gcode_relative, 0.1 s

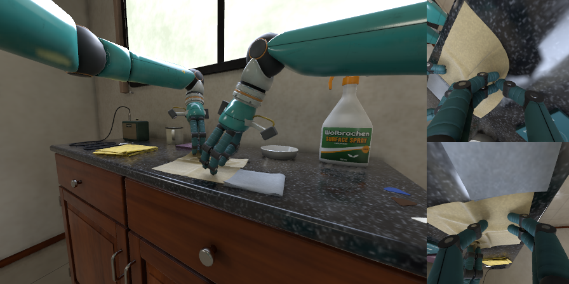R 483 245 842, -1 44 -90, -100 -1 1, 33, tips 0 -26 145, 12 25 147, -12 25 146. L 558 360 847, -23 -25 -94, 65 68 -34, 0, tips 0 4 143, 12 -6 145, -12 -5 144. Head 33 8. Camera 169 50 941, 83 54 -14, 55 -84 0

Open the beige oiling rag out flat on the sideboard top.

T1 G91 G1 X0.0 Y0.0 Z0.0 A0.0 B0.0 C0.0 S35.1
T2 G91 G1 X1.2 Y1.0 Z2.8 A2.1 B-2.2 C0.0 S0.0
